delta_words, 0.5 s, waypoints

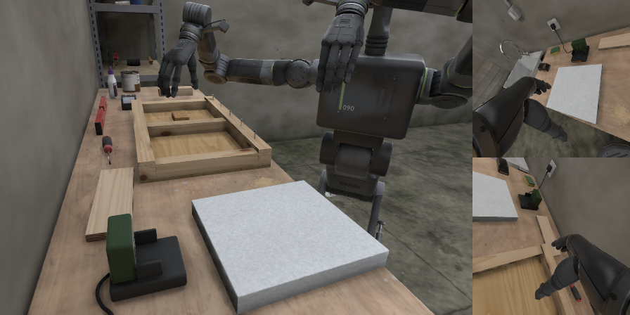R -146 189 892, 2 100 -1, -46 0 -89, 96, tips 15 -12 123, 21 106 124, 4 106 125, -13 107 122, -28 104 102. L 203 117 669, 0 100 0, 44 0 90, 96, tips 15 12 123, 21 -106 124, 4 -106 125, -13 -107 122, -28 -104 102. Camera 426, 1 41 91, 100 -3 0

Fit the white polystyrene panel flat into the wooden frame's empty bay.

R right 27 down 32 near 47 tipnear 4 cw 15 tipright 14 L right 0 tipaway 0
